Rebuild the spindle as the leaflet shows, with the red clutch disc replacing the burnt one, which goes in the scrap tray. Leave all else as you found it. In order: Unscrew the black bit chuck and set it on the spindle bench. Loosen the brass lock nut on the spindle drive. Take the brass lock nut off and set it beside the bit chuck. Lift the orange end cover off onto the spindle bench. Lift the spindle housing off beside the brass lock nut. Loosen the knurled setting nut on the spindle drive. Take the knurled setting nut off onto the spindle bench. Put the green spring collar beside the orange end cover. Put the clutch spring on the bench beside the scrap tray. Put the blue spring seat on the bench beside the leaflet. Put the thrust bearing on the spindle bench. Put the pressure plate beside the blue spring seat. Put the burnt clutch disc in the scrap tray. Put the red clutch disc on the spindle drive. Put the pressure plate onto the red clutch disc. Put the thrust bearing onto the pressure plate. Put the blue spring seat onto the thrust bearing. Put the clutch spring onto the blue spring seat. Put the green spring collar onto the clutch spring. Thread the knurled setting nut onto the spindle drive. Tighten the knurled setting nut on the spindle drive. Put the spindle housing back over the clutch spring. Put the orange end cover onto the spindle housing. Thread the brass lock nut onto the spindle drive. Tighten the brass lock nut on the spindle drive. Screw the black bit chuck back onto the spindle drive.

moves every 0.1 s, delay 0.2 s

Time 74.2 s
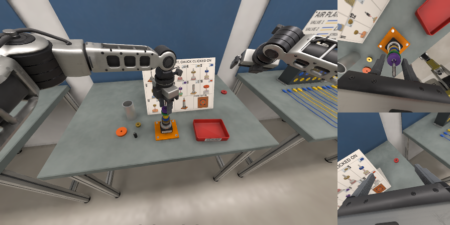C546 R586559375522564573596500470110e614533275 L495589338500600500542500409046e432524304 E500546

L500500500500554500500
L500500500500554500500e499502500
L500501500500554500500
L500500500500554500500
L500501500500554500500e500501500
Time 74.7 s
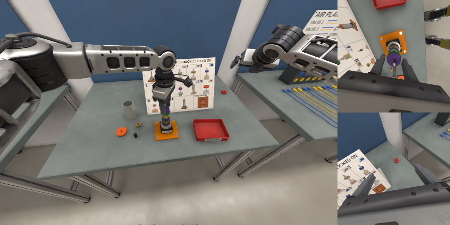C546 R586559375522564573596500470110e614533275 L495589338501600500445501416046e431526304 E500546

L500500500501554500500
L500500500501554500500
L500500500500554500500
L500500500500554500500e500502500
L500500500500554500500
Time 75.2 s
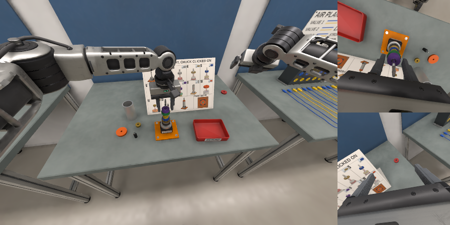C546 R586559375522564573596500470110e614533275 L495590338501600500400501502046e431528304 E500546

L500500500500550500500e501498500
L500500500500531500500
L500500500500507500476
L500500500500479500500
L500500500500458500500
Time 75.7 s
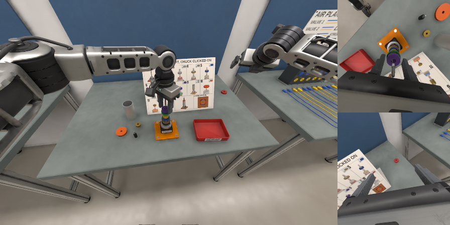C546 R586558375522564573596500470110e614533275 L495589338500600500430501571046e431527304 E500546

L500500500500448500500
L500500500500446500500e500498500
L500500500500446500500
L500500500500446500500e501495500
L500500500500446500500
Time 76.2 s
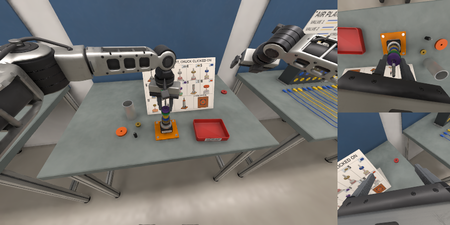C546 R586558375522564573596500470110e614533275 L495589338501600500400501498035e431527304 E500546

L501500501500446500500
L501500501500446500500e502497500
L500500501500446500500
L500500501500446500500
L500500501500446500500e502495500
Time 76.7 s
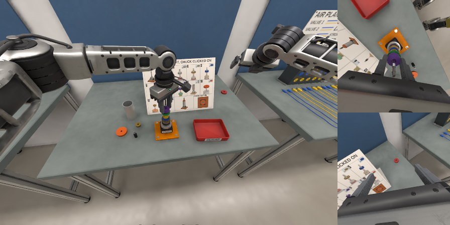C546 R586559375522564573596500470110e614533275 L495589338500600501449501414035e432525304 E500546

L500500501500446500500
L500500501500445500500
L500500501500445500500e502496500
L500500501500446500500
L500500501500446500500
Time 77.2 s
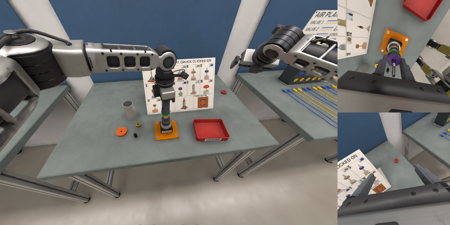C546 R586559375522564573596500470110e614533275 L495589338500600500546501411035e432523304 E500546

L500500501500446500500e501494499
L500500501500446500500
L500500501500446500500
L499500501500446500500
L499500501500446500500e501493499
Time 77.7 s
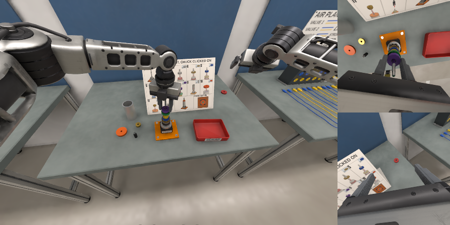C546 R586559375522564573596500470110e614533275 L495589338499600500600501491035e433521304 E500546

L499499501500446500500
L499499501500445500500
L500499501500445500500
L500499501500446500500e503492499
L500500500500446500500
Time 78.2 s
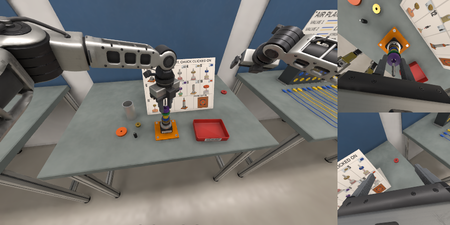C546 R586559375522564573596500470110e614533275 L495589338500600499560501580035e433519304 E500546

L500500500500450500500
L500500500500469500500
L500500500500488500500
hold
hold
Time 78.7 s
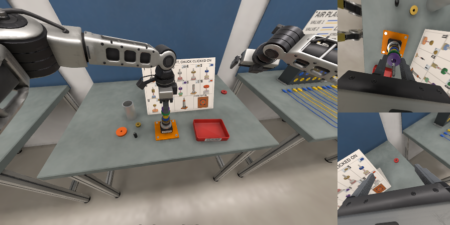C546 R586559375522564573596500470110e614533275 L495589338500600499487501599035e434516303 E500546

L500500500500521500515
L500500500500542500512e498503500
L499500500500550500500
L500500500501551500500
L500500500501551500500e499505501
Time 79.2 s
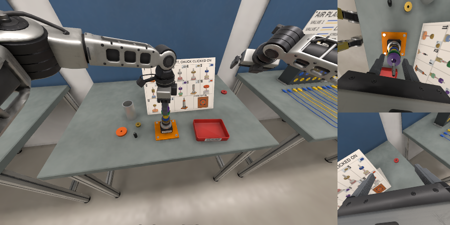C546 R586559375522564573596500470110e614533275 L495589338500600499525501597050e434518304 E500546

L500501500500550500500
L500500500500550500500e498503500
L500500500500550500500
L500500500500550500500
L500501500500550500500e498504500
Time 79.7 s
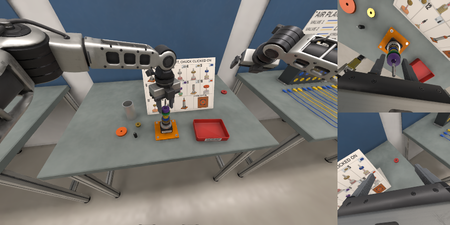C546 R586559375522564573596500470110e614533275 L495589338500600500593500536047e433520304 E500546

L500500501500550500500
L500500501500550500500
L500500500500550500500e499503500
L499500500500551500500
L500500500500551500500
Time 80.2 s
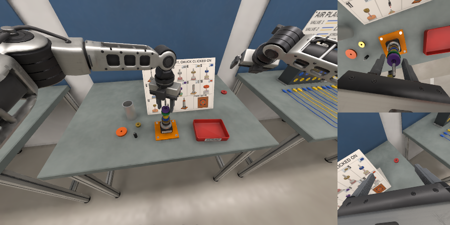C546 R586559375522564573596500470110e614533275 L495589338500600500584499446047e432523304 E500546

L500500500500550500500e500501500
L500500500501550500500
L501500500501550500500
L500500500500550500500
L500500500500547500500e500500500
